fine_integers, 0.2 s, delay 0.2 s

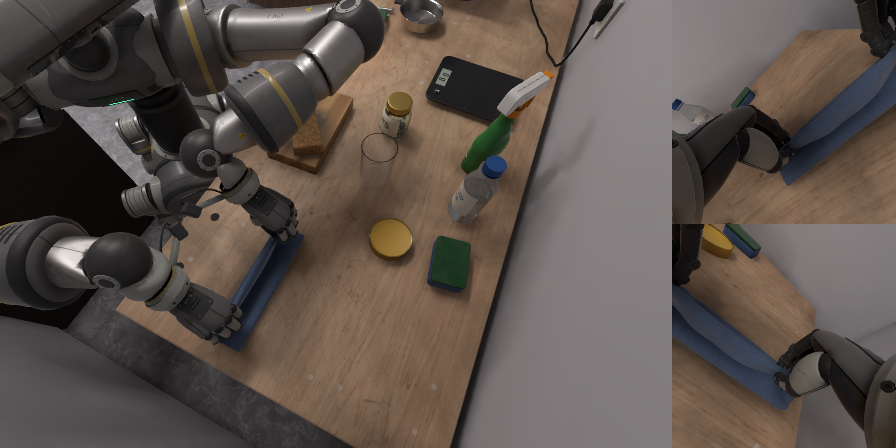R 766 106 42, 3 2 -100, 72 69 3, 0, tips 13 36 102, 18 48 105, 3 47 104, -10 45 102, -23 47 92. L 648 222 41, 2 2 -100, -72 -69 -3, 0, tips 13 -36 102, 18 -49 105, 3 -49 104, -10 -45 103, -23 -48 92. Camera 925 238 632, -40 15 -90, 32 95 1
76573,10621,4240,12266,28743,425,0,1326,3550,10223,1782,4807,10466,350,4745,10434,-1018,4503,10221,-2283,4653,9194,64782,22189,4096,-28651,12220,-82,30,1348,-3616,10190,1798,-4885,10450,349,-4927,10443,-1009,-4530,10257,-2260,-4774,9220

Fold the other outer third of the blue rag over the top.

77514,11462,2532,12274,28721,453,58,1322,3414,10286,1794,4760,10418,349,4927,10445,-1018,4763,10223,-2289,4910,9196,65575,23000,2512,-28637,12223,-98,32,1298,-3366,10340,1748,-4835,10450,354,-4884,10411,-1009,-4880,10257,-2360,-5024,9220
